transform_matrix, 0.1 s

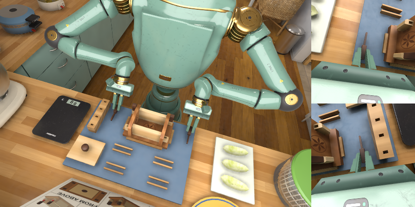R 331 -174 45, 57 0 -82, 0 -100 0, 13. L 331 177 45, 58 0 -82, 0 -100 0, 13. Base. Camera 755 74 758, -58 -9 -81, -28 96 9
right matrix: 0.818 -0.004 0.575 0.331 -0.005 -1.000 0.000 -0.174 0.575 -0.002 -0.818 0.045; gripper: 0.013
left matrix: 0.818 -0.002 0.575 0.331 -0.003 -1.000 0.001 0.177 0.575 -0.002 -0.818 0.045; gripper: 0.013
base: 0.000 0.000 0.000

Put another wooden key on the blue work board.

right matrix: 0.818 -0.005 0.575 0.331 -0.005 -1.000 0.000 -0.175 0.575 -0.003 -0.818 0.045; gripper: 0.000
left matrix: 0.818 -0.001 0.575 0.331 -0.002 -1.000 0.001 0.177 0.575 -0.002 -0.818 0.045; gripper: 0.000
